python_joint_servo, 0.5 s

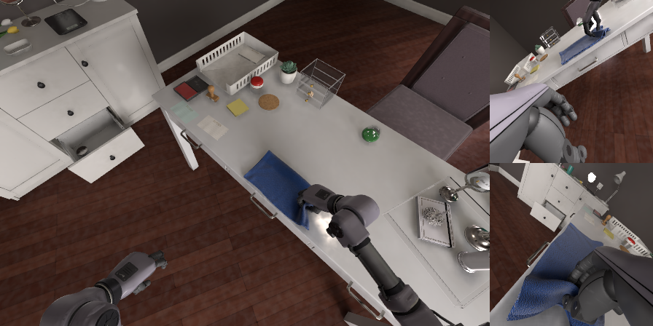R joints -23 23 122 29 -59 -13, 362 -307 779, 3 1 -100, 92 39 4, 6, tips 16 40 121, 22 61 124, 5 60 123, -12 43 56, -28 39 51. L joints -18 13 137 38 -89 -36, 321 216 847, 0 0 -100, -60 80 0, 40, tips 15 -19 124, 23 -74 125, 5 -74 126, -11 -40 66, -27 -38 59. Torso joints 450. Base. Head -20 62. Camera 220 -22 1544, 44 -16 -88, -34 -94 0
right.servo_j([-0.397, 0.402, 2.130, 0.510, -1.026, -0.222])
right.gripper.move(0.006)
right.move_thumb(0.016, 0.040, 0.121)
right.move_index(0.022, 0.061, 0.124)
right.move_middle(0.005, 0.060, 0.123)
right.move_ring(-0.012, 0.043, 0.056)
right.move_little(-0.028, 0.039, 0.051)
left.servo_j([-0.315, 0.232, 2.399, 0.662, -1.553, -0.629])
left.gripper.move(0.040)
left.move_thumb(0.015, -0.019, 0.124)
left.move_index(0.023, -0.074, 0.125)
left.move_middle(0.005, -0.074, 0.126)
left.move_ring(-0.011, -0.040, 0.066)
left.move_little(-0.027, -0.038, 0.059)
torso.move(0.450)
base.move(0.000, 0.000, 0.000)
head.move(-0.348, 1.083)

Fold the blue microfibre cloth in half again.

right.servo_j([-0.375, 0.384, 2.117, 0.506, -1.041, -0.234])
right.gripper.move(0.000)
right.move_thumb(0.017, 0.051, 0.117)
right.move_index(0.021, 0.054, 0.122)
right.move_middle(0.005, 0.054, 0.121)
right.move_little(-0.027, 0.040, 0.051)
left.servo_j([-0.315, 0.234, 2.399, 0.663, -1.552, -0.628])
left.move_index(0.023, -0.075, 0.125)
left.move_middle(0.005, -0.075, 0.125)
left.move_ring(-0.012, -0.040, 0.065)
left.move_little(-0.026, -0.037, 0.059)
head.move(-0.350, 1.082)
